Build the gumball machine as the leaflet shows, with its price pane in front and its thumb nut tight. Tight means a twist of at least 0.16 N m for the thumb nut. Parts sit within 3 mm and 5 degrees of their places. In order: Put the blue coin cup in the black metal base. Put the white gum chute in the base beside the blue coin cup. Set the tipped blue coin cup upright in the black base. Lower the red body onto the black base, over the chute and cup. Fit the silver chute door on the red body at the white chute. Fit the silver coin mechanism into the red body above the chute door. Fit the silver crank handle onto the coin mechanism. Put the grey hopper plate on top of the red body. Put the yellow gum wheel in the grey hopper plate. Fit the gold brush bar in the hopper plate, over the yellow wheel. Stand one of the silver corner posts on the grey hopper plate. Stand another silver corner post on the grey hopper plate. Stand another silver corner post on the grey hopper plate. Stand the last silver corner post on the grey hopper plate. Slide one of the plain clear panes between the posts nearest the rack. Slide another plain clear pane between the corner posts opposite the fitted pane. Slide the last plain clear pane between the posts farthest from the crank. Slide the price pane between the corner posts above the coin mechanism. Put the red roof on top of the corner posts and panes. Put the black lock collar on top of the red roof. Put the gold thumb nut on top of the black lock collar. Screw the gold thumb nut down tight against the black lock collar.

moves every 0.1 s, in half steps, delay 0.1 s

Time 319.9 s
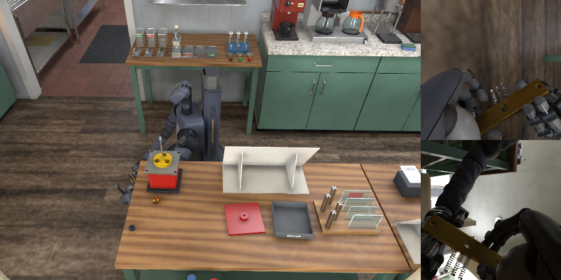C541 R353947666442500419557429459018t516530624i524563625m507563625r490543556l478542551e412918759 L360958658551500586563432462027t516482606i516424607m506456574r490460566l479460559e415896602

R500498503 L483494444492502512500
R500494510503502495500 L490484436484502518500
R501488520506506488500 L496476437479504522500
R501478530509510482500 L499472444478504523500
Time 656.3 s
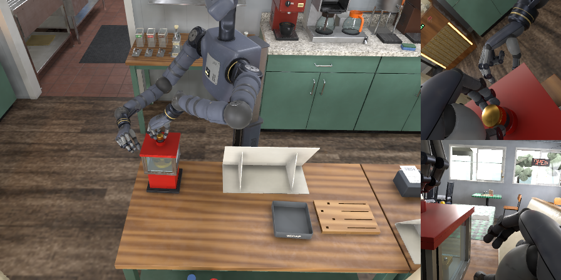C541 R413755532555562444478447418041t515519624i524575625m506575625r490540566l479539560e435736642 L445731526501600500599499488024t516472624i524433625m505434625r490457556l478458551e524658469

L501500502501538502500t499487496
L501500502500538500500
L501500502500538500500
L501500502500538500500e503500500
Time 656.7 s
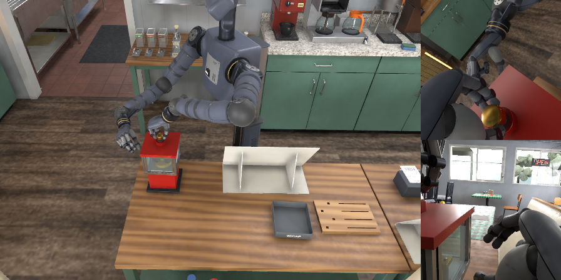C541 R413755532555562444478447418041t515519624i524575625m506575625r490540566l479539560e435736642 L444731526500600500592500460024t515472624i524433625m505434625r490457556l478458551e525656469

L501500502500538500500e503516497
L501500502500538500500
L501500502500538500500
L501500502500538500500
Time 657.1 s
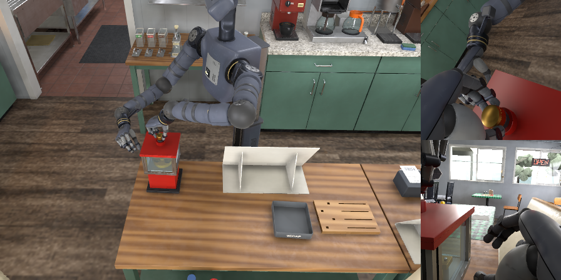C541 R413755532555562445478447418041t515519624i524575625m506575625r490540566l479539560e435736643 L444731526500600500576500435024t514472624i524434625m505434625r490457556l478458551e525659469

L501502502500538500500
L501502502500538500500
L501500502500538500500t501485496m501508497
L500500503500538500500t502482495i498507498
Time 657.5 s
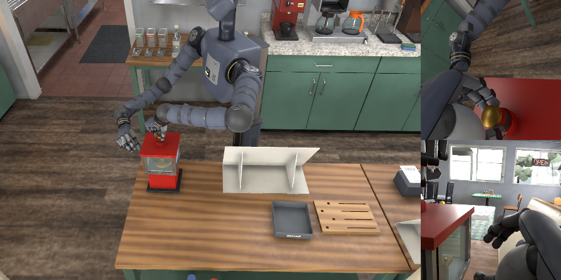C541 R413755532555562444478447418041t515519624i524575625m506575625r490540566l479539560e435736643 L444731526500600500555500416024t514472624i524434625m505434625r490457556l478458551e523663469

L500500503500538500500t501484496
L503500503500538500500t501482495
L503500503499538498500t501480494i499508498m500509496e472506507
L503500503499538498500t502479493i499509498m500510496
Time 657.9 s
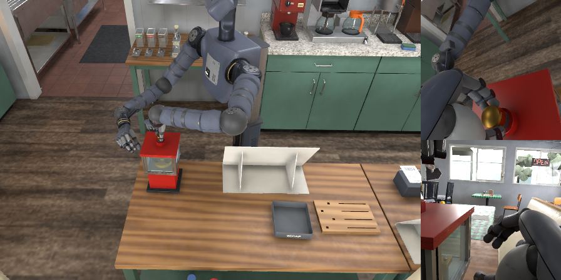C541 R413755532555562445478447418041t515519624i524575625m506575625r490540566l479539560e435737643 L444731526500600500529500404024t514473624i523434625m506434625r490457556l478458551e517666470

L503500503500538500500
L503502503500538500500i499508498
L503502503500538500500e466502509
Re503494497 L503500503499538498500
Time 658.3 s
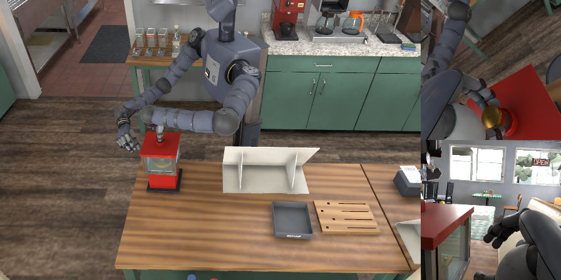C541 R413755532555562445478447418041t515519624i524575625m506575625r490540566l479539560e435736642 L444731526500600501500501400024t514473624i524435625m506434625r490457556l478458551e511667471

L503502503497538500500
L503500503498540501500e467500513
L503500503500538500500
L503500503499538498500
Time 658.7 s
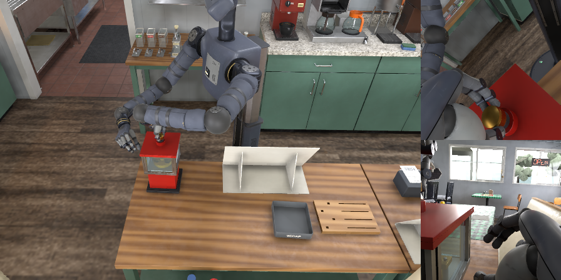C541 R413755532555562444478447418041t515519624i524575625m506575625r490540566l479539560e435736642 L444731526500600500471500404024t515473624i524435625m506435625r490457556l478458551e504668474

L503500503499538498500
L503500503499538498500
L503500503498538501500
L504502505498538501500e470494517
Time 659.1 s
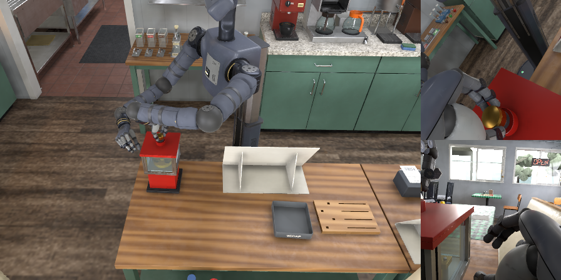C541 R413755532555562445478447418041t515519624i524575625m506575625r490540566l479539560e435736642 L444731527500600500445500417024t515473624i524435625m506435624r490457556l478458551e497669477

Re500502500 L504502505499538498500
L503502503499538498500e471498518
Re497506503 L503500503497538500500m500507497
L503502503498538501500e474484518
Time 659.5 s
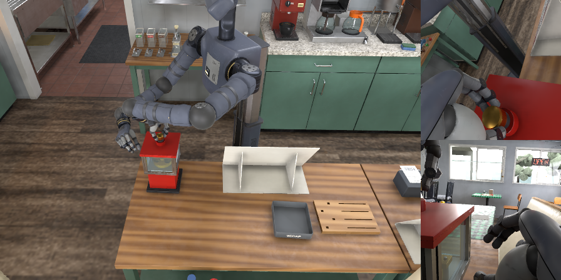C541 R413755532555562444478447418041t515519624i524575625m506575625r490540566l479539560e435736642 L444731527500600500423500436024t516474624i524435625m506436624r490457556l478458551e491668481

Re498506501 L504502502500538500500
L504502502497538500500e477490519
L504500502497538500500
L504500502499538498500
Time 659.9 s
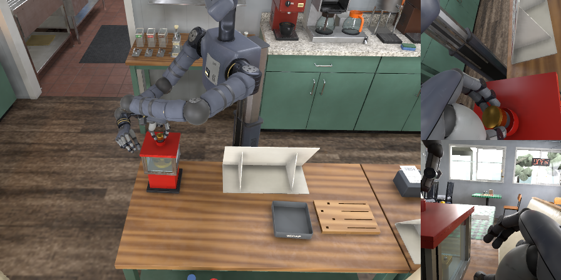C541 R413755532555562444478447418041t515519624i524575625m506575625r490540566l479539560e435736643 L444731527500600500408500461024t516474624i524435625m506436624r490457556l478458551e487666485

L504500502500538500500
L504500502498538501500
L503500503497538500500e483490517
L503500503497538500500
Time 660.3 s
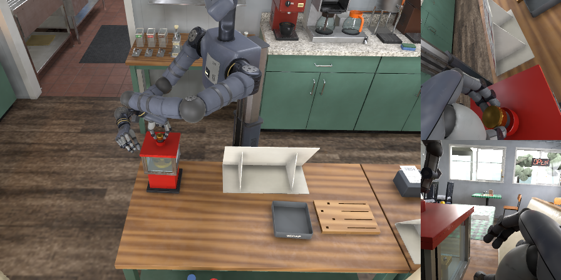C541 R413755532555562445478447418041t515519624i524575625m506575625r490540566l479539560e435736643 L444731527500600500401500488024t516474624i524435625m506436624r490457556l478458551e483666488

L503500500498538501500t499477493m500507498
L503500500498536501500e489482512
Re500498500 L503502500498528501500
L503502500498518501500
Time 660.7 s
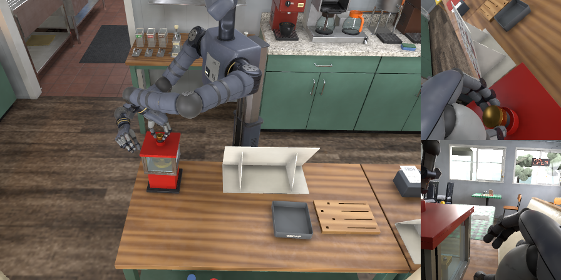C541 R413755532555562444478447418041t515519624i524575625m506575625r490540566l479539560e435736642 L444731527500600500401500514024t516473624i524435625m506435625r490457556l478458551e481663491

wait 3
Lt498482495i499507498m500506498
Lt499493498i499503499m500502499
Lt500501500i500499500m500499500
Lt500502500i500498500m500498500
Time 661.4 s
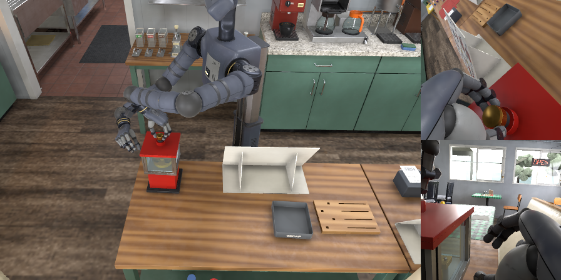C541 R413755532555562444478447418041t515519624i524575625m506575625r490540566l479539560e435736643 L444731527500600500402500518025t516474624i524434625m506435625r490457556l478458551e480663491

L503502500t500503500i500496500m500497500
Lt500503500i500496500m500495500
Lt499506500i500494500m500492500r500502503l500500502
Li500495500r500502506l500501503
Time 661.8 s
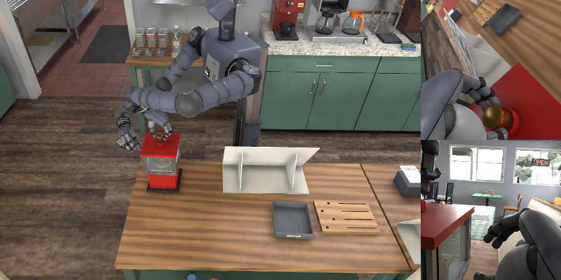C541 R413755532555562444478447418041t515519624i524575625m506575625r490540566l479539560e435736643 L444731527500600500402500517033t516478624i524430625m506431625r490457556l478458551e481663491

Lt499503500r500501505l501503504
Li500498500m500498500r500500503l501502505
Lr500500502l500500503
L500500500500492500500r500500502l500500503
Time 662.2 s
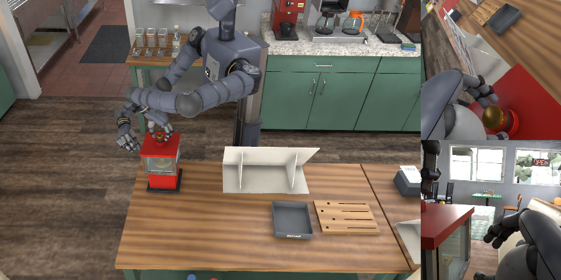C541 R413755532555562444478447418041t515519624i524575625m506575625r490540566l479539560e435736643 L444731527499600500402499517042t515482624i524426625m506425625r490459562l479461556e481663491

L501498502500480500500r500500502e503496497
L501500502500462500500r500500502
L499500498500444500500r500500502l500500501
L500500497502436499500r500500502l500500501e524508478
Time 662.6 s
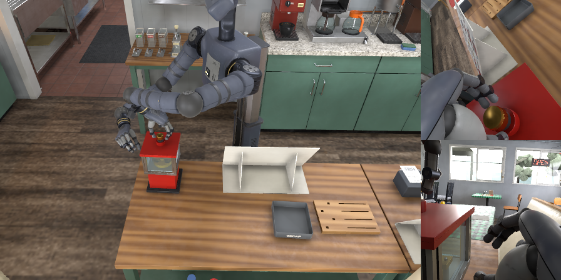C541 R413755532555562444478447418041t515519624i524575625m506575625r490540566l479539560e435736643 L444731527500600499400499496042t515482624i524425625m506425625r490459564l479461558e483664489

L502500499500434500500
L500500500500434500500r500501501
L500500500500436500500e534502472
L500500500501436502500
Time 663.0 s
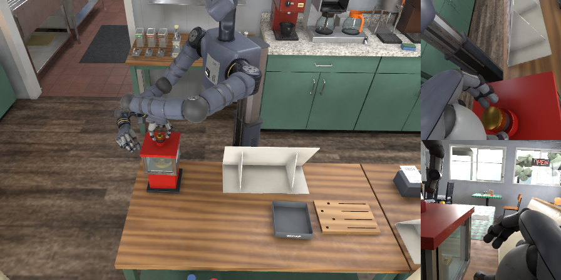C541 R413755532555562444478447418041t515519624i524575625m506575625r490540566l479539560e435736642 L444731527500600499415500447042t515482624i524425625m506425625r490460566l478461559e489665483

L500500500501436502500
L502500499500436500500e547498472
L500498500500436500500
L500498503501436502500
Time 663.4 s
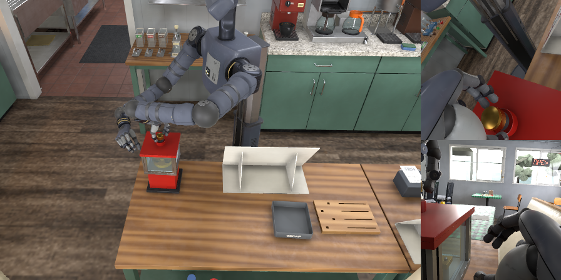C541 R413755532555562445478447418041t515519624i524575625m506575625r490540566l479539560e435737643 L444732526501600499450499413042t515482624i524425625m506425625r490460566l478461559e499665477

L501500502501436502500e554494475
L503500500500436500500
L502498499500436500500
L500500500501436502500e553486483
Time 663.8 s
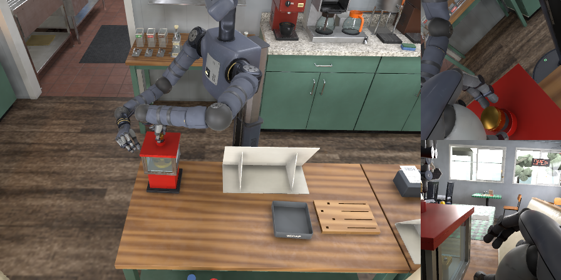C541 R413755532555562444478447418041t515519624i524575625m506575625r490540566l479539560e435736643 L444731527501600499498499400042t515482624i524425625m506425625r490460566l478461559e511664472

L500500500501434502500
L500498500500434500500
L503500500500436500500e540472496
L503500500500436500500
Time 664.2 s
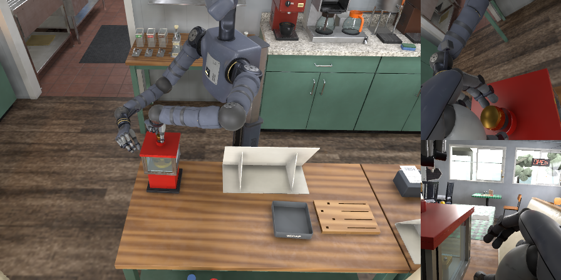C541 R413755532555562444478447418041t515519624i524575625m506575625r490540566l479539560e435737643 L445731527501600500546499411042t515482624i524425625m506425625r490460566l478461559e521659470

L500500500500436500500
L500500500500440500500
L501500502500446500500e507478502
L501500502500446500500e509518492
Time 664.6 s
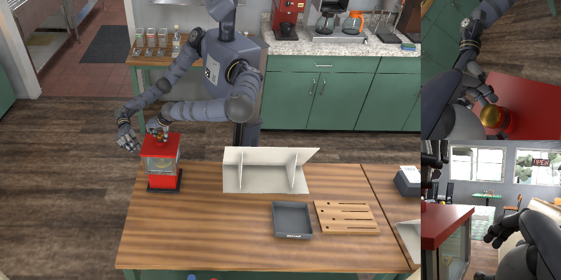C541 R413755532555562444478447418041t515519624i524575625m506575625r490540566l479539560e435736643 L445731526501600500581499441042t515482624i524425625m506425625r490460566l478461559e524651471

L500500500500440500500e508546488
L499500498500434500500
L499498498500432500500
L496498501498434501500
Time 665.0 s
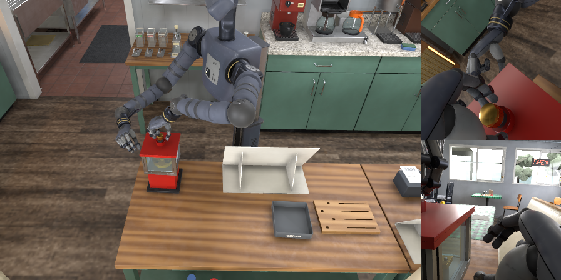C541 R413755532555562445478447418041t515519624i524575625m506575625r490540566l479539560e435736642 L445731526501600501599499484042t515482624i524425625m506425625r490460566l478461559e523659469

L497498503498434501500
L498500501500434500500
L500500500500434500500e435498519
L497500500500442500500
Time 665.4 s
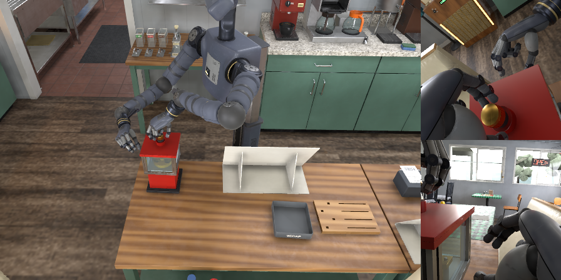C541 R413755532555562444478447418041t515519624i524575625m506575625r490540566l479539560e435736642 L445731527500600501594500534042t515482624i524425625m506425625r490460566l478461559e512660472

L496500501499460498500
L497500500499478498500
hold
L502500499500498500500
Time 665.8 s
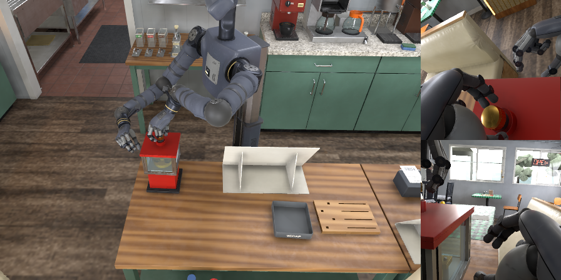C541 R413755532555562444478447418041t515519624i524575625m506575625r490540566l479539560e435736642 L444731527500600501582500557042t515482624i524425625m506425625r490460566l478461559e506661474

hold
Lt500495500i500503500m500504500
hold
Li500503500
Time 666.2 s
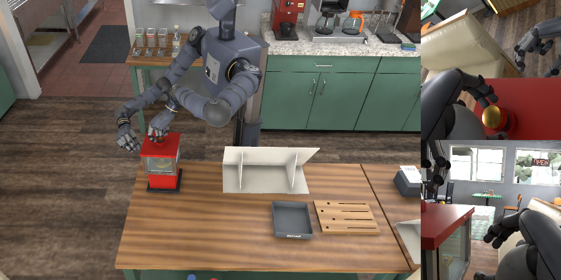C541 R413755532555562444478447418041t515519624i524575625m506575625r490540566l479539560e435736642 L444731526500600501582500557039t515480624i524427625m506427625r490460566l478461559e506661474

Lt500496500i500503500m500504500
Li500503500m500504500
Lt499497500i500503500
Lt499496500i500503500m500504500
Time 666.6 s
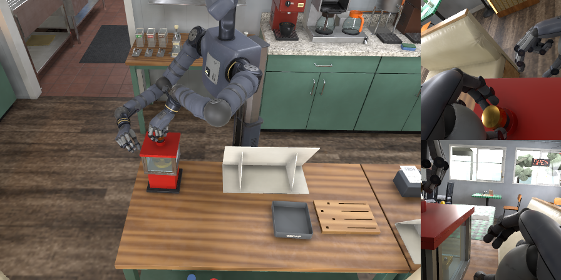C541 R413755532555562444478447418041t515519624i524575625m506575625r490540566l479539560e435736642 L444731527500600501582500557030t516476624i524430625m506432625r490460566l478461559e506661474

Lt500501500i500503501m500504501
Lt500501500i500503501
Li500504500m500499500
Li500506500
Lt500493499i499504499m500504499
L501500502t501487497i499506498m500508498r500500497l501500497
Lt501486497i498506498m500508498
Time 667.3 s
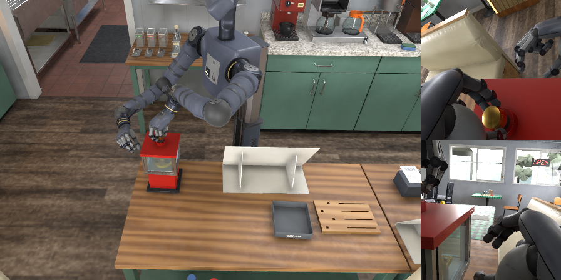C541 R413755532555562444478447418041t515519624i524575625m506575625r490540566l479539560e435736642 L444731526500600500582500557026t515476624i524435626m506434625r490460566l478461559e506661474

Lt501485496i499508497m500508497r500500497
L501500502500504500500t501484496r500500497l501500498
L501500502500510500500r500500497l500500498
L501500502500520500500l500500498
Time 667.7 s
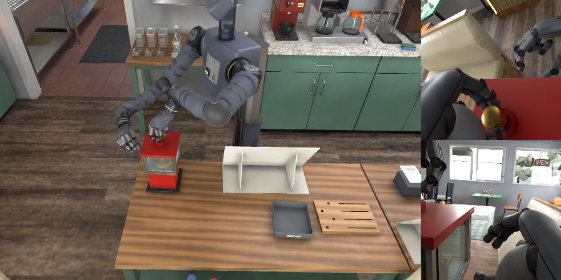C541 R413755532555562444478447418041t515519624i524575625m506575625r490540566l479539560e435736642 L444731527500600500583500555024t515474624i524435625m506435625r490460562l479461556e507661474

L503500500500530500500r500500497l500500498
L503500500500536500500e538496487
L503502500500538500500t501483495i498510497m499509496r500499497l500499498
L503500500500538500500t501481495i498511497m499511496
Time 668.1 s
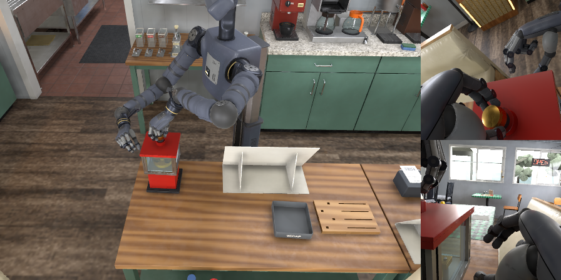C541 R413755532555562444478447418041t515519624i524575625m506575625r490540566l479539560e435736642 L444731526500600500594500535024t515474624i524434625m506435625r490460559l479461553e514660471

L503500500500538500500t502479494i498512497
L503500500500538500500t501479494m500512496r500499499l500499499
L503500500500538500500
L503500500502538499500t500480494m500512495r499499499l500499499e527490496
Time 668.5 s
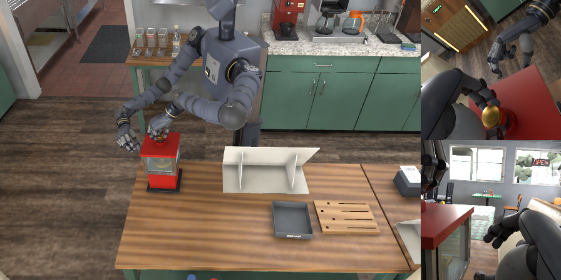C541 R413755532555562444478447418041t515519624i524575625m506575625r490540566l479539560e435736642 L444731526500600500600500506023t516473624i524434625m505435625r490459557l479459552e521660469

L501500502502538499500
L501500502500538500500
L501500502501538502500r500498499
L501500502501538502500
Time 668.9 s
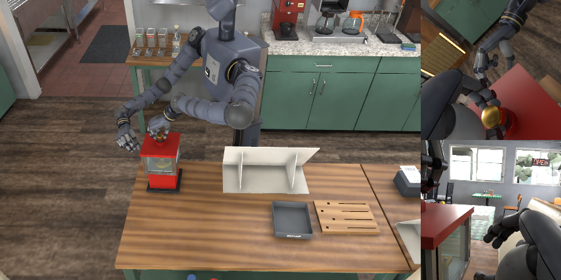C541 R413755532555562444478447418041t515519624i524575625m506575625r490540566l479539560e435736643 L444731527500600500597500477023t516473624i524435625m505435625r490459556l478459551e525658469

L501500502500538500500t500482495i498510497m501511496
L503502500499538498500t499487497i498508498m501509497e498484504
L503502500500538500500t500484495i498509497m500510496
L503502500500538500500t500482495i498510497m500511496
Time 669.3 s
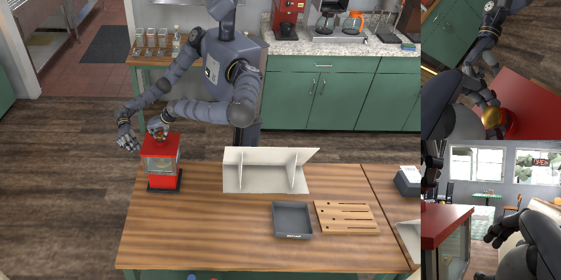C541 R413755532555562444478447418041t515519624i524575625m506575625r490540566l479539560e435737643 L444731527500600500587500450024t515473624i524435625m506435625r490457556l478459551e525656469

L503502500500538500500t501479493i498511496m500512495
L503502500500538500500i498511497
L503502500500538500500
L503502500499538498500
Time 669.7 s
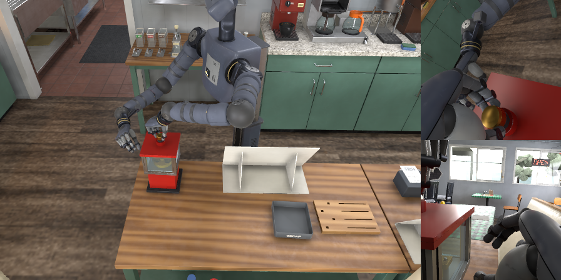C541 R413755532555562444478447418041t515519624i524575625m506575625r490540566l479539560e435737643 L444731527500600500569500428023t515473624i524435625m506435625r490457556l478459551e524660469

L503502500499538498500
L503502500500540500500
L503502500500540500500e477512503
L504502502499538498500
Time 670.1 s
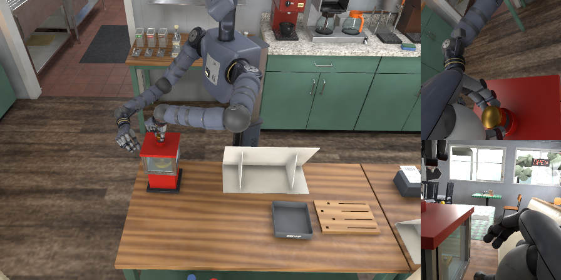C541 R413755532555562444478447418041t515519624i524575625m506575625r490540566l479539560e435736643 L444731527500600500545500411023t515473624i524435625m506435625r490457556l478459551e520663469

L504502502499538498500
L504502502500538500500
L504504502500538500500
L503504500499538498500
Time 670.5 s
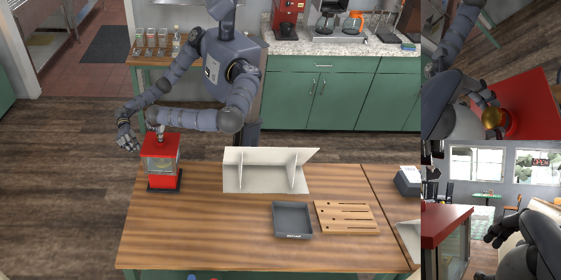C541 R413755532555562444478447418041t515519624i524575625m506575625r490540566l479539560e435736643 L444731527500600500518500402023t514474624i524436625m506436625r490457556l478459551e514666470

L504502502499538498500e466502512
L504502502499538498500
L503502500499538498500
L503502500500538500500
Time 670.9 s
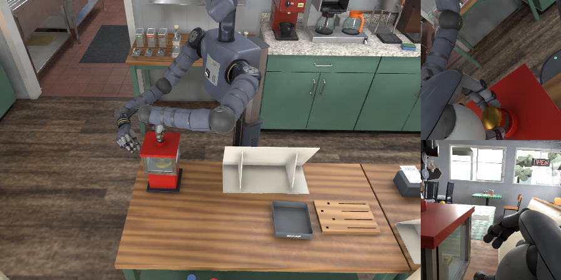C541 R413755532555562444478447418041t515519624i524575625m506575625r490540566l479539560e434737643 L444731527500600500489500401023t514474624i524436625m506436625r490457556l478459551e507667473

L503502500500538500500e467500513
L503502503497538500500
L503502503497538500500
L503502503499538498500i499508497
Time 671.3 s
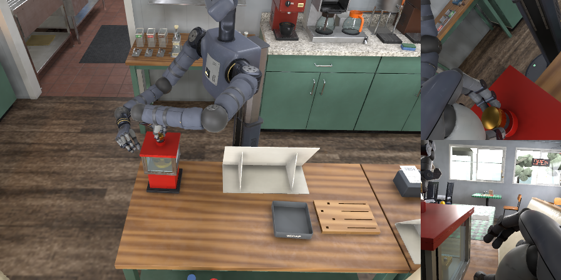C541 R413755532555562444478447418041t515519624i524575625m506575625r490540566l479539560e435737643 L444731527500600500461500408023t514475624i524437625m506437625r490457556l478459551e501667476

L501502502499538498500
L503502503498540501500e468498518
L503502503498540501500
L501502502499538498500
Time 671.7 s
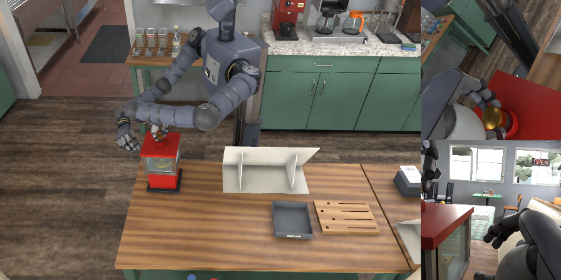C541 R413755532555562445478447418041t515519624i524575625m506575625r490540566l479539560e435736643 L444731527500600500436500423023t515475624i524437625m506437625r490457556l478459551e494667479

L501502502499538498500
L501502502498538501500e474494518
L501502502498538501500
L501502502497538500500
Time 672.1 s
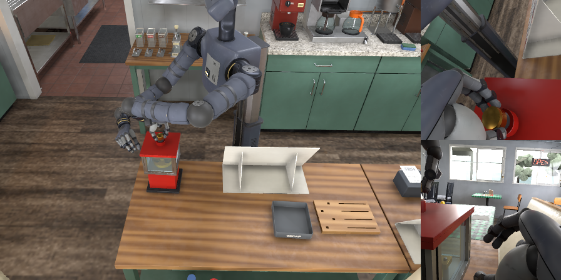C541 R413755532555562445478447418041t515519624i524575625m506575625r490540566l479539560e435737643 L444731527500600500417500445023t516475624i524437625m506437625r490457556l478459551e489667483

L501502502499538498500
L501502502499538498500
L501502502498538501500e480494516
L501502502498538501500
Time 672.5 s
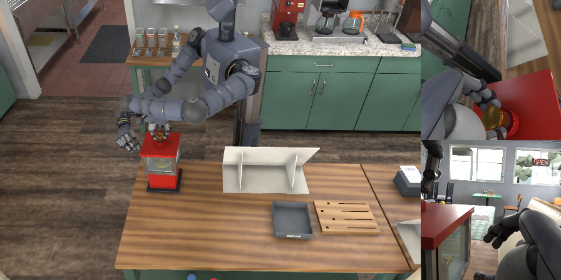C541 R413755532555562445478447418041t515519624i524575625m506575625r490540566l479539560e435736643 L444731527500600500404500471023t516475624i524437625m506437625r490457556l478459551e485667486

L501504502497538500500
L500504500497538500500
L501504502498538501500e486490514
L501504502498536501500t499477493i498508498m499509496e487474516
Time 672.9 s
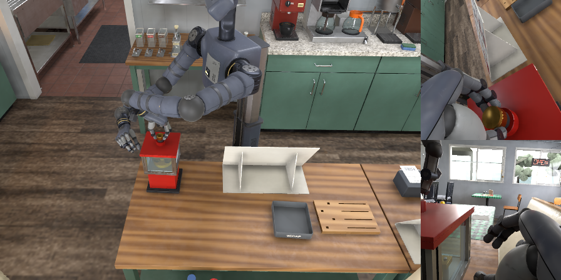C541 R413755532555562444478447418041t515519624i524575625m506575625r490540566l479539560e435736642 L444732527500600500400500499023t516475624i524436625m506437624r490457556l478459551e482665489

L501502502500528500500e488474514
L500502503500518500500
hold
L501502502
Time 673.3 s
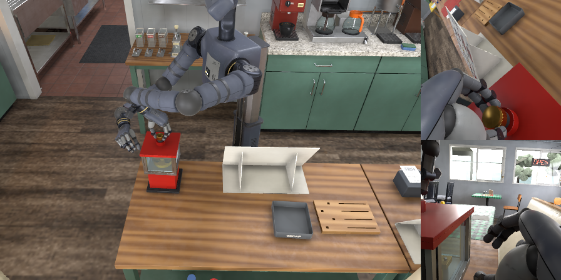C541 R413755532555562444478447418041t515519624i524575625m506575625r490540566l479539560e435736642 L444731527500600500401500517023t517474624i524436625m505437624r490457556l478459551e480662491

Lt497478493
hold
Lt498487497i499505499m500505498
Lt500499500i500501500m500501500
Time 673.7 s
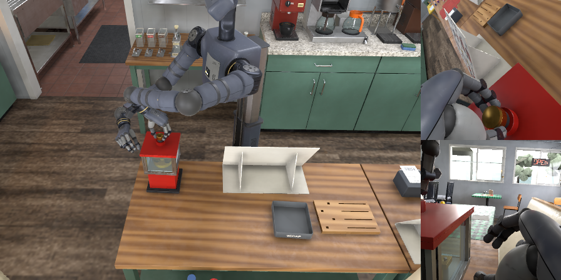C541 R413755532555562444478447418041t515519624i524575625m506575625r490540566l479539560e435736642 L444731527500600501401500517024t516475624i524436625m505437625r490457556l478459551e480662491

Lt500501500i500499500m500499500
Lt500502500i500497500m500497500
Lt500503500i500496500m500496500
Lt500506500i500491500m500491500r500501502l500501501
Lt499507500m501491501r500502504l500501503
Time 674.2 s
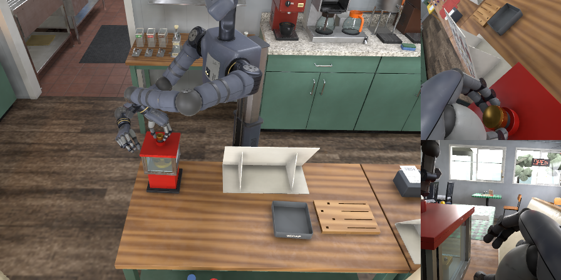C541 R413755532555562444478447418041t515519624i524575625m506575625r490540566l479539560e435736642 L444732527500600500402500517031t517478624i524432625m505434625r490457556l478459551e480662491

Lt499503500r500503505
Lt499500500m501496500r500501506l501501506
Ll500500503
L500500500500496500500t499499500m500499500r500500504l500500503
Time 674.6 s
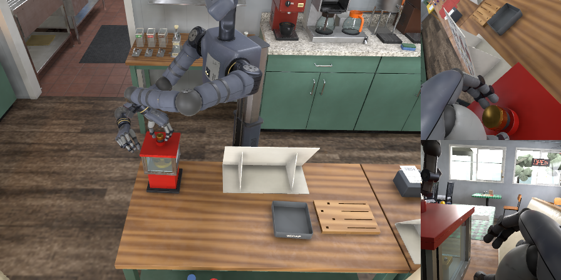C541 R413755532555562444478447418041t515519624i524575625m506575625r490540566l479539560e435736642 L444732527500600500401500517042t516482624i524425625m506425625r490460562l478460556e480662491

L500500500500486500500l500500502
L500500500500472500500r500500502
L500500500500452500500l501501502e513502487
L500500500500438500500r500500501
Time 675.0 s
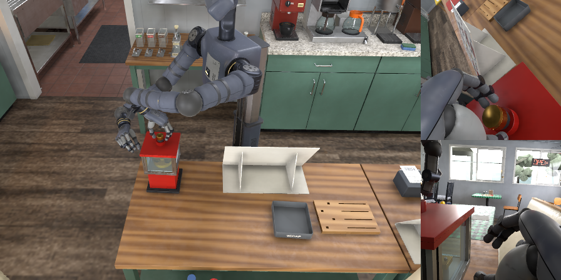C541 R413755532555562444478447418041t515519624i524575625m506575625r490540566l479539560e435736642 L444732527500600500400500501042t515482624i524425625m506425625r490460565l478460558e482663490

L501500502500436500500
L503500500500436500500e530506476
Re498504501 L502500499500436500500
L500498500500436500500
